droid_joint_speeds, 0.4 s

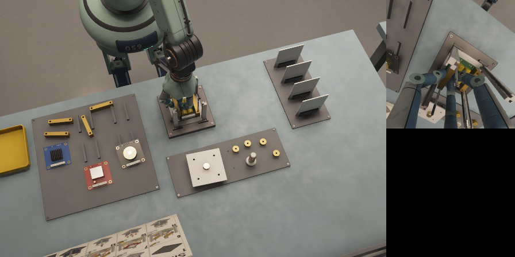R joints -12 18 122 -12 34 -69, 380 59 71, 1 -9 -100, -1 100 -9, 7, tips 0 -18 147, 6 5 145, -7 5 145. Torso joints 280. Base. Camera 934 -64 1136, -39 12 -91, 29 96 0

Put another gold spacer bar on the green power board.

[0.00, 0.08, 0.01, -0.03, -0.09, 0.04, 1.00, 0.000, 0.000, 0.000, 0.000, 0.000, 0.000, 0.000, 0.000, 0.000, 0.000, 0.000, 0.000, 0.000]
